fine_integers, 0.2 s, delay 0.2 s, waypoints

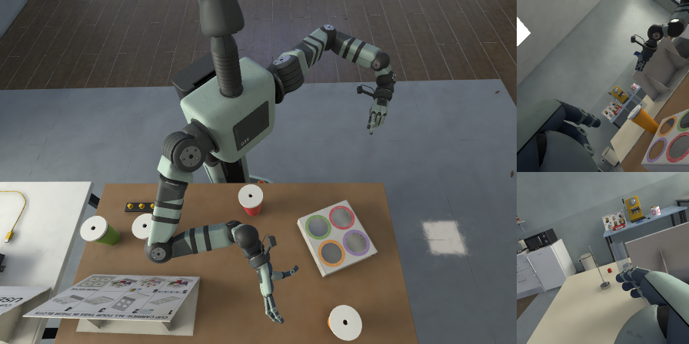R 537 -250 267, 85 40 -34, 43 -90 1, 81, tips 13 -31 89, 18 110 90, 3 111 91, -11 111 88. L 356 375 257, 29 -55 -78, -37 69 -63, 61, tips 13 11 103, 13 -89 104, 6 -36 62, -8 -34 56. Base. Camera 555 -338 1106, -38 31 -87, 70 72 -5
53737,-24975,26674,-23284,-5289,-16382,8060,1269,-3105,8902,1776,11006,9016,323,11055,9101,-1085,11076,8818,35637,37546,25667,-6837,27428,-9653,6083,1272,1070,10319,1258,-8913,10366,566,-3634,6201,-830,-3415,5586,0,0,0

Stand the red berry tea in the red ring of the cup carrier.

53843,-25221,26573,-23243,-5365,-16341,8060,1230,-3111,8947,1776,10971,9085,329,10985,9130,-1080,10990,8834,35727,37316,25713,-6847,27520,-9586,6046,1369,1000,10343,1255,-8909,10368,567,-3634,6210,-831,-3382,5606,-2656,3953,-778
